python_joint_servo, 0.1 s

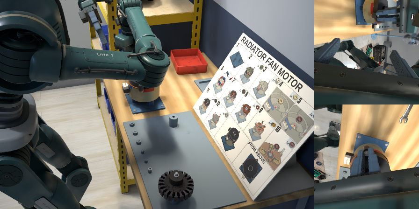R joints 74 0 -79 93 -106 102 151, 370 87 123, 1 0 -100, 87 49 1, 9. L joints 127 113 -131 134 -59 63 -172, 289 247 178, 19 -79 -59, -24 -62 75, 110. Torso joints 430. Base. Camera 139 -965 711, 24 78 -57, 96 -29 1
right.servo_j([1.299, -0.004, -1.375, 1.623, -1.844, 1.775, 2.631])
right.gripper.move(0.009)
left.servo_j([2.224, 1.979, -2.292, 2.338, -1.037, 1.107, -3.009])
left.gripper.move(0.110)
torso.move(0.430)
base.move(0.000, 0.000, 0.000)

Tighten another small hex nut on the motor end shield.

right.servo_j([1.299, -0.004, -1.375, 1.624, -1.845, 1.775, 2.632])
right.gripper.move(0.024)
